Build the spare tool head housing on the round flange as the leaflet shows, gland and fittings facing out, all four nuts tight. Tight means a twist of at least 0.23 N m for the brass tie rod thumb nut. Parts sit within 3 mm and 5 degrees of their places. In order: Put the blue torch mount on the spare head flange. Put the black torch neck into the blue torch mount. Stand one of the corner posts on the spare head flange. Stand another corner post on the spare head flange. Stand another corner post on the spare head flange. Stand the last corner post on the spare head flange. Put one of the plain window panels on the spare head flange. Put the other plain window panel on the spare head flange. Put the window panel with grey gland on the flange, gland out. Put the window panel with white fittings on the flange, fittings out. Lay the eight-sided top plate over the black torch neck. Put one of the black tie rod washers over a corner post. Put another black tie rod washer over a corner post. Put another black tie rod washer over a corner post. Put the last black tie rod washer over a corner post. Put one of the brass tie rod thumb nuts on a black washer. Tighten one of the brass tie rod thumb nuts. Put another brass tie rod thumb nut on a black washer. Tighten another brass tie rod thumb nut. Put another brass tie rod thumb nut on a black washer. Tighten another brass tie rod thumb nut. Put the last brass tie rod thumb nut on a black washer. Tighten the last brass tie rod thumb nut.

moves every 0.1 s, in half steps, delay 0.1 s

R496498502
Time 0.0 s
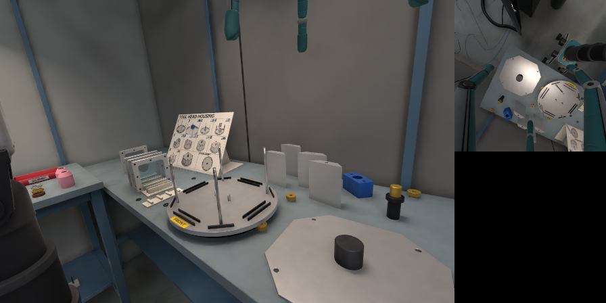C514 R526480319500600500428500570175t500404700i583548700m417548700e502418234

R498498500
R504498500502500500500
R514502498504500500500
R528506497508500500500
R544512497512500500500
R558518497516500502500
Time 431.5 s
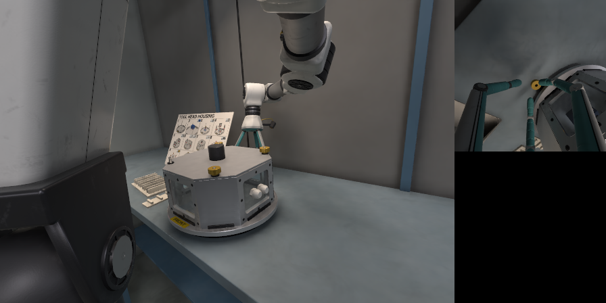C514 R517567445489596476458474413045t500471699i525514700m475515699e545483375

hold
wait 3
R498498496
hold
hold
hold
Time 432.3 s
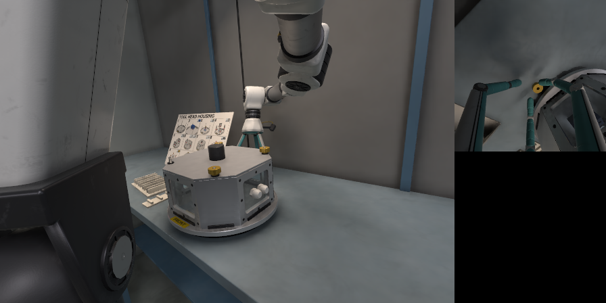C514 R518569445489597477459474412045t500471699i525514700m475515699e544484375

Rt500513500
Rt500519497
Rt500523493
Rt500523491
Rt500522490
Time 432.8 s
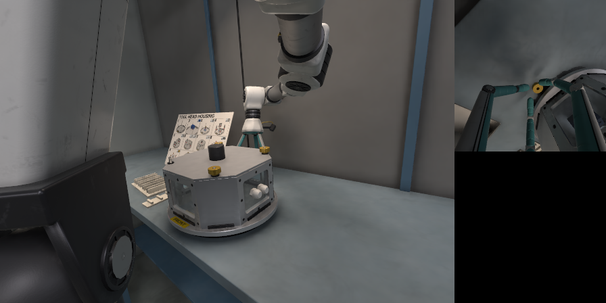C514 R518569445489597477459474412029t500495694i525514700m475515699e544484375

Rt500521489
Rt500520488
Rt500517489
Rt500515491
Rt500513493
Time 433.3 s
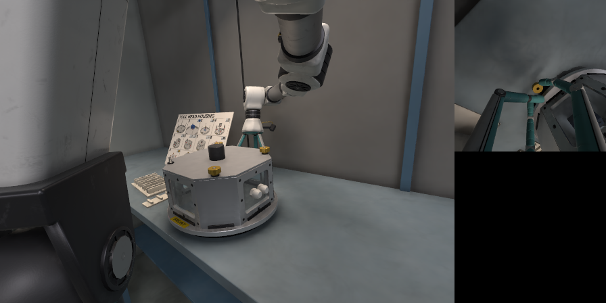C514 R518569445489597477459474412045t500529676i525514700m475515699e544484375

Rt500509495
hold
hold
R496508496
R496522494
R494534492
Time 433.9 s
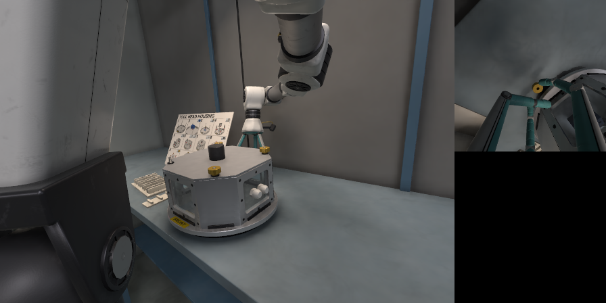C514 R517569445489597477459474412053t500540670i525514700m475515699e544484375

R494536488
R490532480500498500500
R487524472
R487512472
R490506478
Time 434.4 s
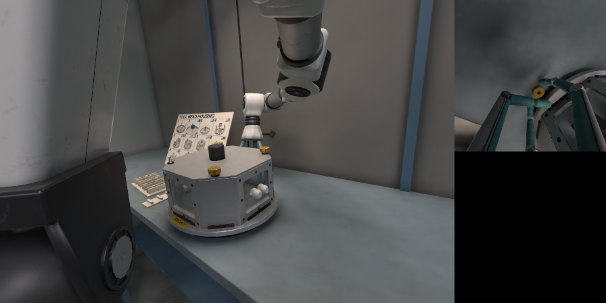C514 R516576443489597476460474412053t500541670i525514700m475515699e544487374

R494500486
hold
hold
hold
hold
Ri490495500m510494500
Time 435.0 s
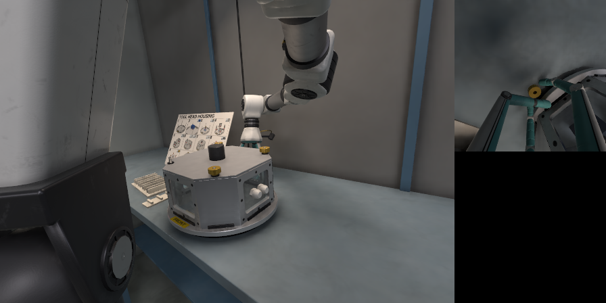C514 R515577440489597476460474412053t500541670i525514700m475515699e546488372

hold
hold
Ri494497499m507496499
Ri490496498m511495498
Ri486495497m514494497
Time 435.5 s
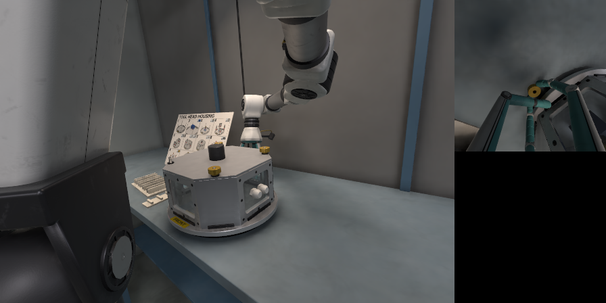C514 R515577440489597476460474412043t500541670i519510700m481510700e546488372

Ri483495496m516494496
Ri480495494m518495495
Ri478497493m520496493
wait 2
R498498510
R498498522
R497498532
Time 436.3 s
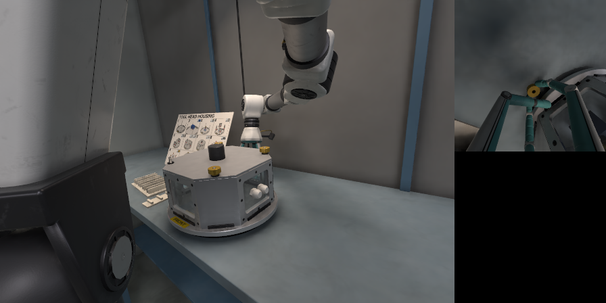C514 R515577440489597476460474412040t500541670i518508700m482508700e545488373

R497498534
R498498524
hold
hold
hold
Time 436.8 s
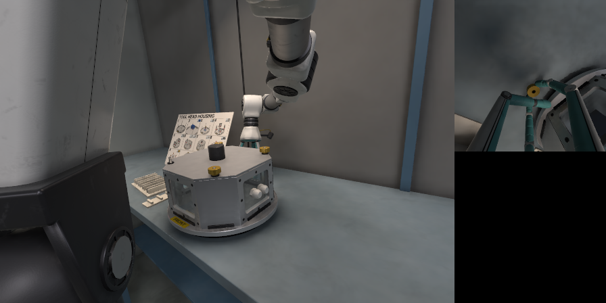C514 R515577446489596476460474412040t500541670i518508700m482507700e537486377

hold
hold
Ri510506500m487507500
Ri513508500
Ri514507500m487507499
Ri505503500m496503500
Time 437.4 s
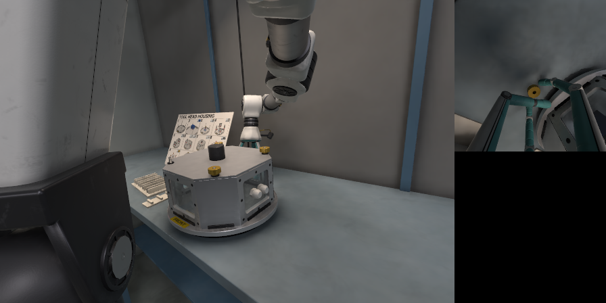C514 R515577447489597476460474412056t500541670i527515700m471513700e537486377

Ri497499500m503500500
Ri495498500m505499501
Ri496498500m505499500
hold
hold
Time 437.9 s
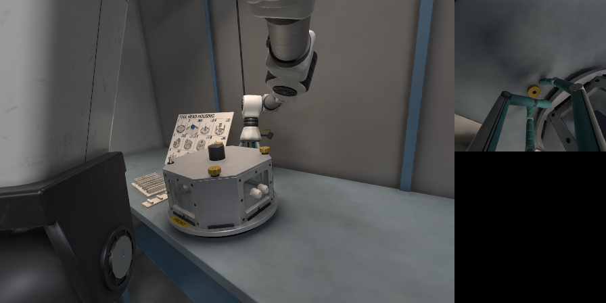C514 R515577446489597476460474412053t500541670i526514700m475514700e537486377

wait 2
R498476496
R498456496
R498446496
R498448496
R498462496
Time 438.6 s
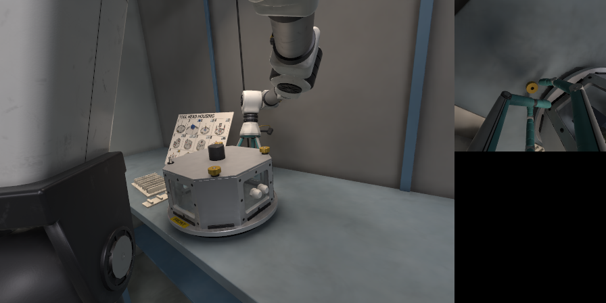C514 R515572446490597476460474412053t500541670i526514700m475514700e539484377

R496474498
hold
hold
hold
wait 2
R502494498502488500500t500443528i493497500m507496500
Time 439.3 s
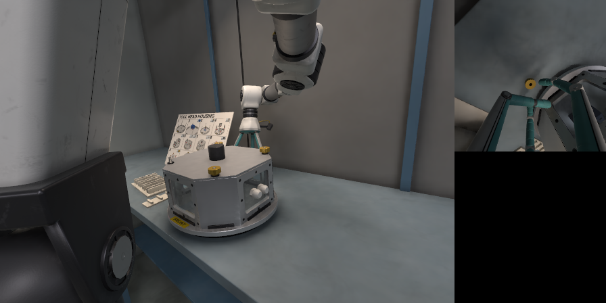C514 R515568446489597476460474412053t500541670i526514700m475514700e541482377

R504494498504472500500t500442528i498500499m502499500
R506492496508448498500t500453519m499501500
R504494494510426498500t500479505i503502500m497502500
R504494492514408498500t500489502
R504494490514394500500
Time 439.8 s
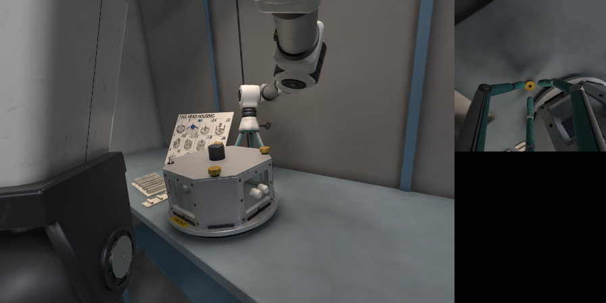C514 R517568446496598478486478404041t500475700i524514700m476514700e543482376

R504496486514388502500
R504498484514384504500
R498502482514384506500
R494504482514382508500e549510471
R492504484512382510500
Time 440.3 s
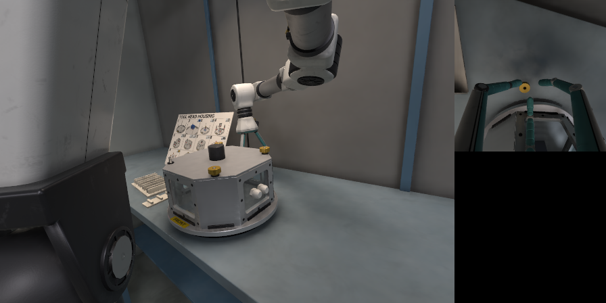C514 R518568445506599488550487414043t500472700i524514700m476514700e550481373

R490504488510382512500
R488504490506388512500
R488502494506396512500
R486502496502418510500
R486502498502444508500
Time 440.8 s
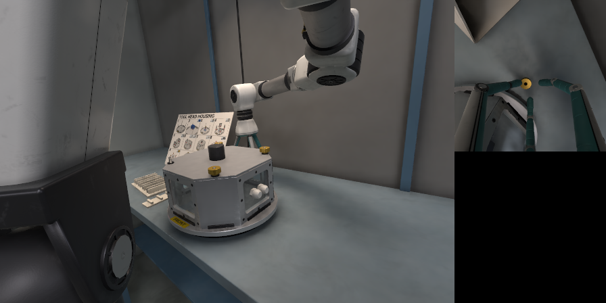C514 R516569444504600499596496473043t500472700i524514700m476514700e558482368

R486502500500466506500
R488500500500482504500
R492498498500490502500
hold
hold
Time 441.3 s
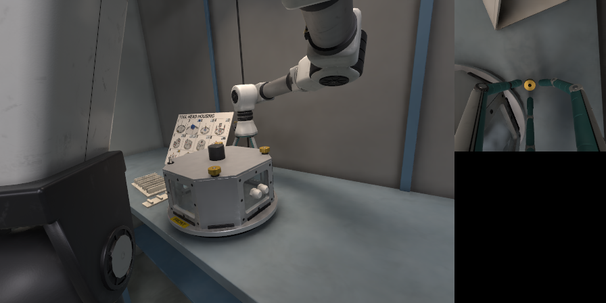C514 R514570444500600500600500499043t500472700i524514700m476514700e558483368

hold
hold
R498510498
R496522500500500498500
R496530498
R496530500
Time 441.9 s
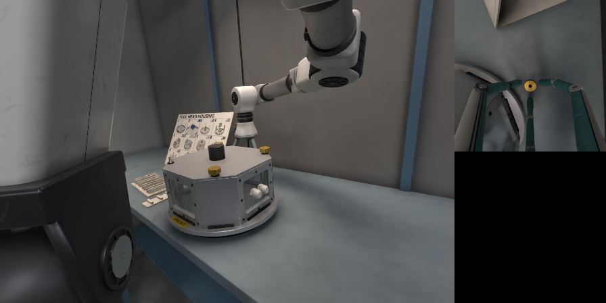C514 R514573444500600500600500500043t500472700i524514700m476514700e557484368

R498522498
R498514498
R498508498
hold
hold
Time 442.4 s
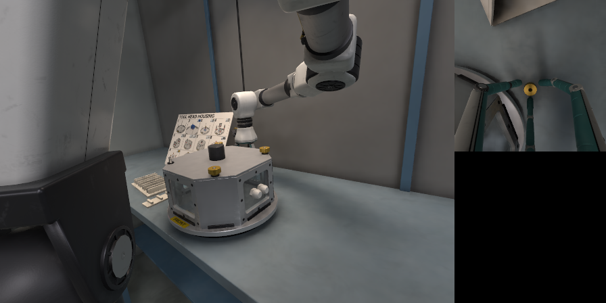C514 R514576444500600500600500500043t500472700i524514700m476514700e556485368

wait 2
Rt500506500i495497500m505498500
hold
Rt500506500i495497500m505497500
Rt500506500i495497500m504497500
Rt500506500i495497500m504497500
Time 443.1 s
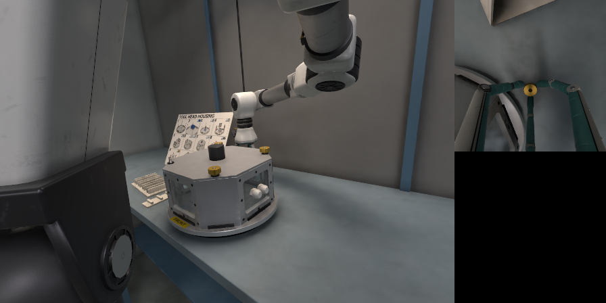C514 R514576444500600500600500500030t500479700i519511700m481511700e556485368

Rt500506500i495497500m505497500
Rt500506498i493496498m507496498
Rt500514495i483490493m517490493
Rt500521491i473484487m527484487
Rt500521492i472484487m528484487
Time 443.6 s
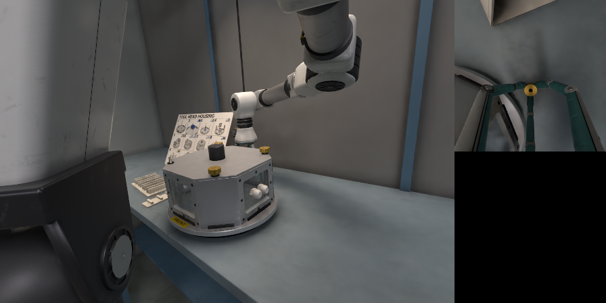C514 R514576444500600500600500500024t500483700i516510700m483510700e556485368

Rt500520492i472484487m528484487
hold
hold
R498488498
R498478498
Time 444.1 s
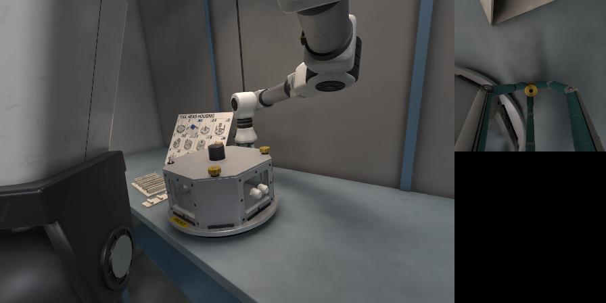C514 R514576444500600500600500500023t500485698i516509700m483510699e556485368

R498460504500498500500
R496440510500490500500
R488406520500468500500
R477374526500440500500t500519493i471485487m529485487
R462350521500412500500
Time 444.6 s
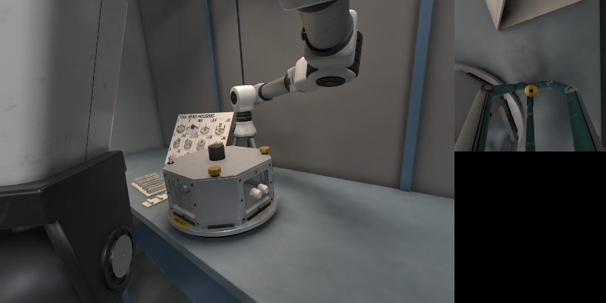C514 R513569446500600500600500505023t500485698i516509700m483510699e557482369

R446338515500392498500
R426340498500380498500
R410346484500376498500
R395360462500374500500
R385374444500374500500
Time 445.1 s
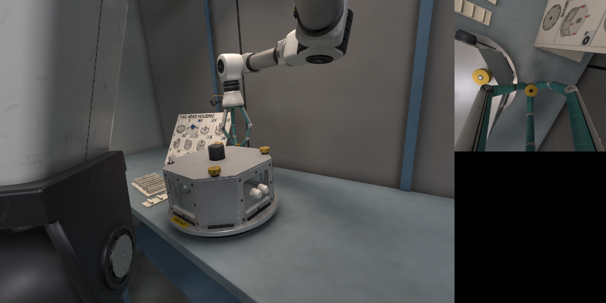C514 R503540449500600501574499567023t500485698i516510700m483510699e554468375

R376396421498372500500
R374414405498372498500
R372436389498372498500
R376454377500374500500t500518494m529486488
R383470366498374500500
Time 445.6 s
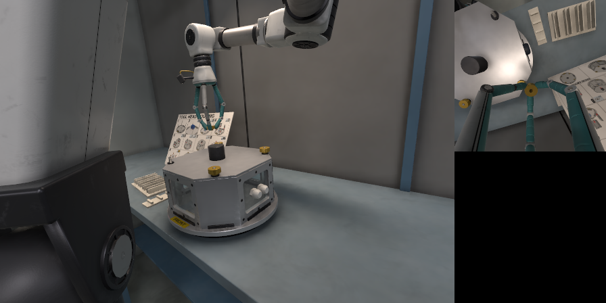C514 R480520435500600501498499600022t500485698i516510700m483510699e548460379

R389482358498376500500
R399494354498386500500e474490511
R411504356498402500500e474486511
R434512383498432500500i471485487m530486487e482496508
R456516415498460500500e484504506
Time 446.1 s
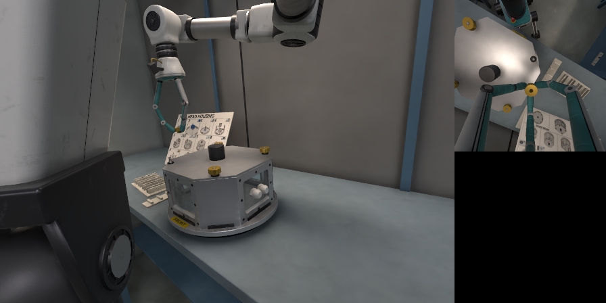C514 R457517406500600501423499564022t500485698i516509700m483510699e541457382

R475514449
R487508474
R492504486
hold
Rt500517494i470486486m530487487
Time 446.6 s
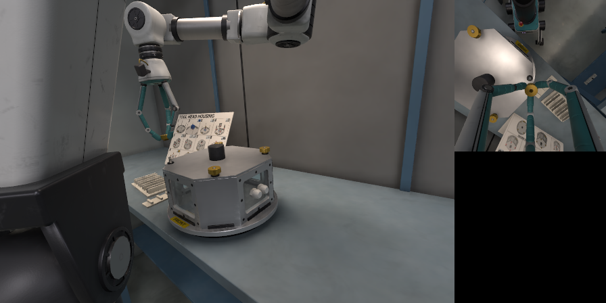C514 R453520398500600500416500554022t500485698i516509700m483510699e539458382

hold
hold
hold
hold
R498510496
R500526496
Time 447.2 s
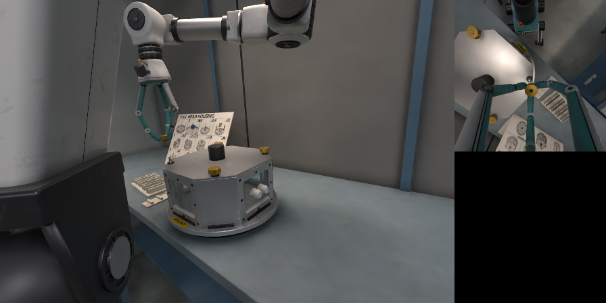C514 R453520397500600500416500554023t500485698i516510699m484510699e539458382

R502544494
R504554494
R504554496
R500548496t500517495i469487487
R498534498
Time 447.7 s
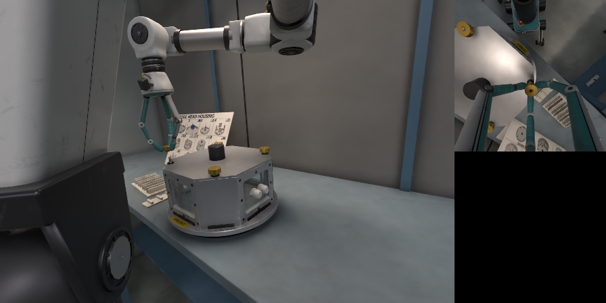C514 R454528397500600500416500554023t500485698i516510699m484510699e540462382

R498524498
hold
hold
R498502498
Rm531487486
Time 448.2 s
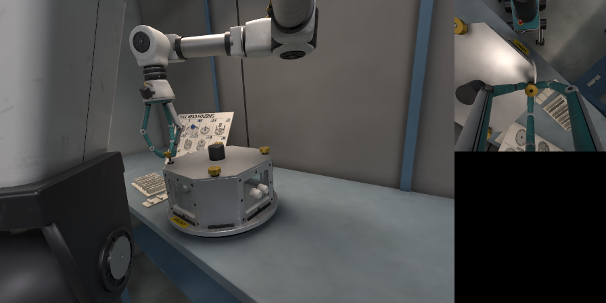C514 R454532397500600500416500554023t500485699i515510699m483510699e541465381

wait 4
R496498498
hold
hold
R496504500502502500500
R496508500502504500500
R496512498500510500500t500516495i469487486m532488487
